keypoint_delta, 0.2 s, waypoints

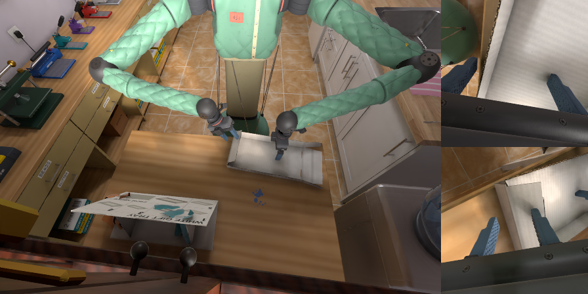R 10 809 555, 49 87 -12, 84 -50 -20, 51. L 233 852 518, 0 100 5, -11 5 -99, 109. Base. Camera 868, -4 85 53, 100 5 0

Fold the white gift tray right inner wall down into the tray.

R504506498513492497487507503 L501512497501505506502494514 B500500500
